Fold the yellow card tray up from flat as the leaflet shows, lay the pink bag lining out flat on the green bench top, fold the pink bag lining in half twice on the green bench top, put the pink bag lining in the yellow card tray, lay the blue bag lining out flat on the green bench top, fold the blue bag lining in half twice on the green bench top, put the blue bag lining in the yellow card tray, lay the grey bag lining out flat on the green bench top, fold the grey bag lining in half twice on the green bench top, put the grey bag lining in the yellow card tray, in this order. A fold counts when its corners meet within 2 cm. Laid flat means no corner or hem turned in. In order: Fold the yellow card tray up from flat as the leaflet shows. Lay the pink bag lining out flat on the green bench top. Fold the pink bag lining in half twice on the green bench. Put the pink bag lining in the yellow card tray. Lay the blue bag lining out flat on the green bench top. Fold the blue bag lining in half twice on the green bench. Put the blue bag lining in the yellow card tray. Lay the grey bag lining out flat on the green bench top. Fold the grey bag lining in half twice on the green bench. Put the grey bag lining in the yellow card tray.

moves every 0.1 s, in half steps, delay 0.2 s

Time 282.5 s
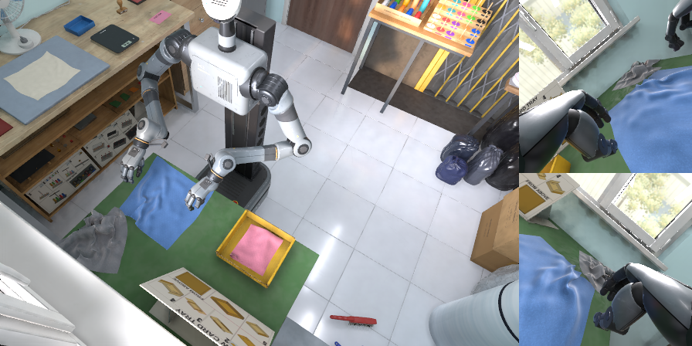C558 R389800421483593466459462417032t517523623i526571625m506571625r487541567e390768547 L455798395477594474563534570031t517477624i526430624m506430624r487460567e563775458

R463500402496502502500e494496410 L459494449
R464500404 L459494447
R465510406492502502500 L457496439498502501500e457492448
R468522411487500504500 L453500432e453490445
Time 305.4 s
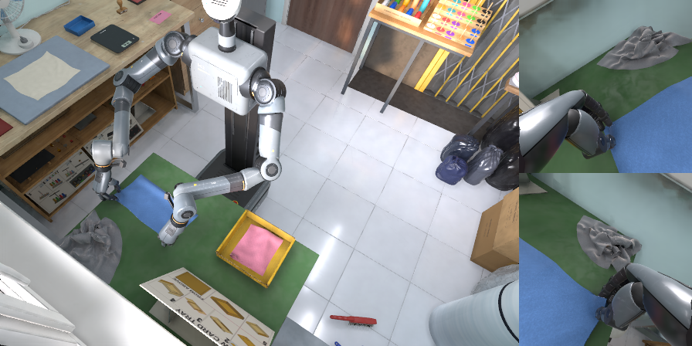C558 R371807410521598504450514414023t517527624i525566625m506567624r487540565e376752521 L434807367495598521558486580023t517473623i525433625m506433624r487459564e531762421

R522458554484508526500r500500501e492502571 L538458546471512510500
R526474567485512525500 L550476558473516509500
R528486575489514523500 L557484563474518506500
R530490579489514523500 L558488565475518503500
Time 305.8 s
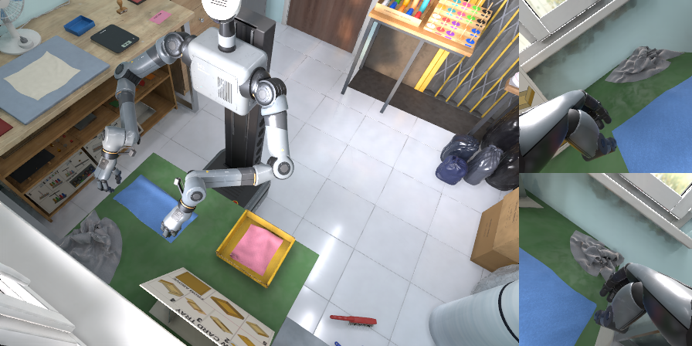C558 R374797419503599490445493417026t517526623i525568624m506568625r487540567e375753535 L441798375488599500565507576026t517474623i525432625m506433625r487460567e547763425

R527488574491512522500 L555490562478518504500
R518492547494508514500 L535494541486512503500
R506498517 L512498516
hold
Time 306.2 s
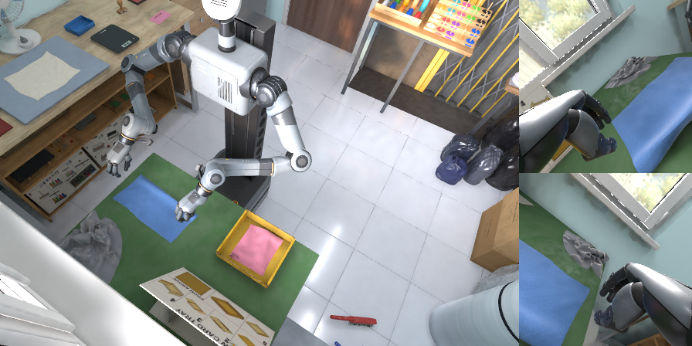C558 R379794433487598483440479423026t517526623i525568624m506568625r487540567e378755549 L452795386484598485572521566026t517474623i525432625m506433625r487460567e563763435

hold
R507526468493512508500t500497500i500503500m500503500 L469526486494504510500t500503501i500497500m500497500
R515548439483522515500 L441548475485506519500
R520562426480524519500e551564426 L431562469483508519500t500502500m500497500
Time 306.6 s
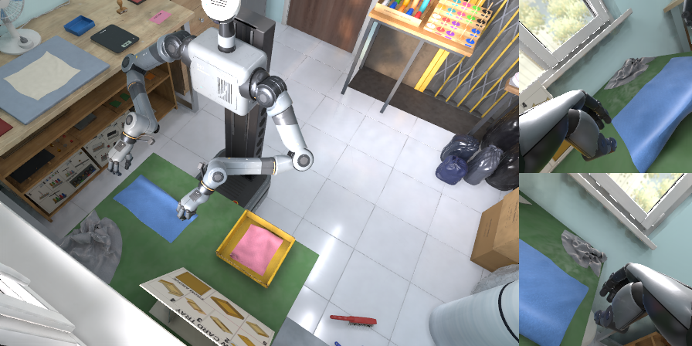C558 R379796431484597482438476425026t517526623i525569624m506568625r487540567e379757547 L449796385482597484573524564026t517475623i525432625m506432625r487460567e561764435

R516564432482520518500e546548431 L437562471485506519500
R512562456487512511500e536532456 L459560484491504513500
R506552481494502505500e522516481 L488554503495500507500
R495530480496490502500e500498491 L517532534496492502500
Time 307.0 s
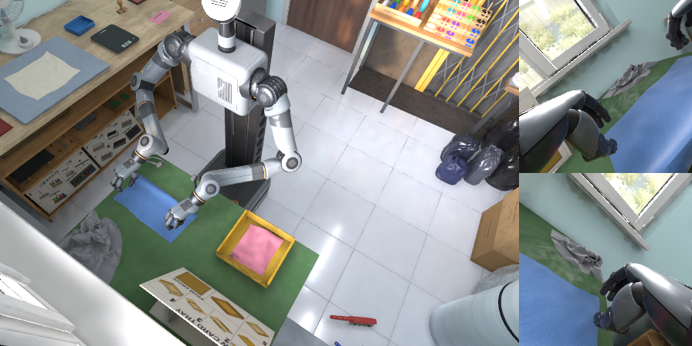C558 R382809417471592474432461438031t517523623i526571624m506570625r487540567e389768533 L436810379470592476571539558031t517477623i526429625m506429625r487460567e551773440

R488514466500478500500 L533512564498484501500
R484512454500472500500 L538508577500480500500t500503501
R489510450500470500500t501495501 L535506581502478499500t500504501e518522600
R497510448501470497500 L528506584502478499500t500505501e511518599
